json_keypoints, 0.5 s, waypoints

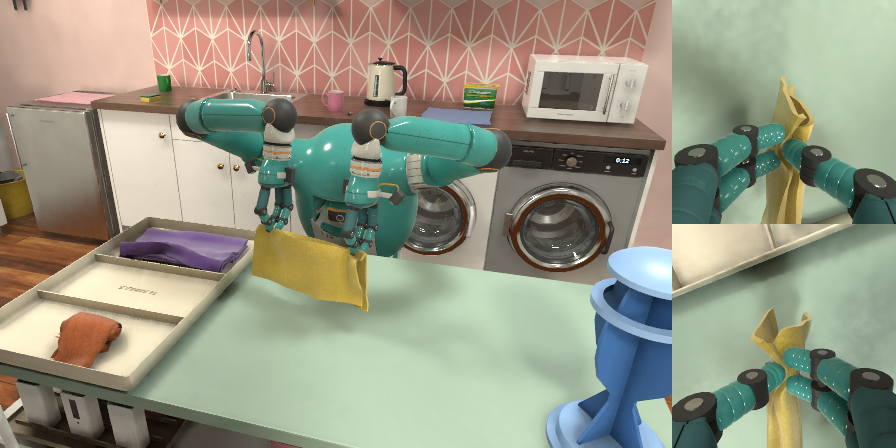R 534 -46 966, 18 -5 -98, -95 24 -18, 0, tips 0 -8 143, 12 8 145, -12 9 145. L 587 158 967, 18 -5 -98, 95 -24 18, 0, tips 0 8 142, 12 -7 144, -12 -9 145. Base. Camera 1433 367 1408, -88 -26 -41, -29 96 1
{"right": {"points": [513.0, -40.4, 1083.9, 543.9, -48.4, 967.8, 524.8, -43.6, 964.1], "thumb": [0.0, -7.6, 143.3], "index": [11.5, 7.6, 144.8], "middle": [-11.5, 8.6, 145.5]}, "left": {"points": [565.6, 163.5, 1085.0, 596.5, 155.5, 968.9, 577.4, 160.3, 965.2], "thumb": [0.0, 7.5, 142.1], "index": [11.5, -7.2, 144.4], "middle": [-11.5, -9.1, 145.3]}, "base": [0.0, 0.0, 0.000]}

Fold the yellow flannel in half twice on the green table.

{"right": {"points": [491.7, -39.1, 1071.0, 520.3, -53.6, 955.0, 502.8, -44.8, 951.3], "thumb": [0.0, 12.0, 131.8], "index": [11.5, -7.3, 137.8], "middle": [-11.5, -7.8, 137.3]}, "left": {"points": [589.2, 149.5, 1072.1, 617.8, 134.4, 956.1, 600.3, 143.3, 952.4], "thumb": [0.0, -10.2, 132.1], "index": [11.5, 7.8, 137.4], "middle": [-11.5, 7.4, 137.2]}, "base": [-0.1, -0.1, 0.000]}
